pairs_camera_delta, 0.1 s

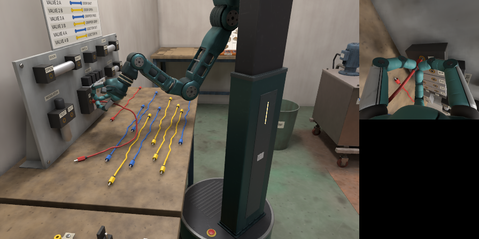R -350 -79 1030, -84 38 38, -22 -89 41, 10, tips 0 -16 136, 6 4 136, -14 8 136. Base. Camera 1290, -2 -91 -42

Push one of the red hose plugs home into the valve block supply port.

position x=-2 y=+0 z=+0 grip=-10 thumb thumb_x=+0 thumb_y=+10 thumb_z=-7 index index_x=-6 index_y=-2 index_z=-3 middle middle_x=+12 middle_y=-11 middle_z=-11
